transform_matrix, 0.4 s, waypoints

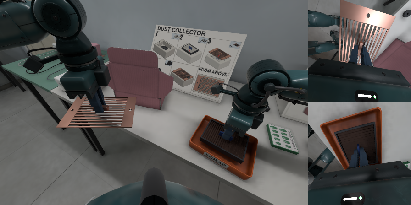R 341 -235 53, -1 0 -100, 79 -61 -1, 5. L 360 149 161, 0 0 -100, 100 1 0, 11. Base. Head 0 42. Camera 113 0 398, 74 0 -67, 0 -100 0
right matrix: 0.613 0.790 -0.005 0.341 0.790 -0.613 0.003 -0.235 -0.001 -0.006 -1.000 0.053; gripper: 0.005
left matrix: -0.007 1.000 0.000 0.360 1.000 0.007 0.001 0.149 0.001 0.000 -1.000 0.161; gripper: 0.011
base: 0.000 0.000 0.000
head: 0.000 0.734

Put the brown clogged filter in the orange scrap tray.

right matrix: 0.613 0.790 -0.005 0.341 0.790 -0.613 0.003 -0.235 -0.001 -0.005 -1.000 0.048; gripper: 0.000
left matrix: -0.007 1.000 0.000 0.360 1.000 0.007 0.000 0.149 0.000 0.000 -1.000 0.162; gripper: 0.000
head: 0.001 0.734
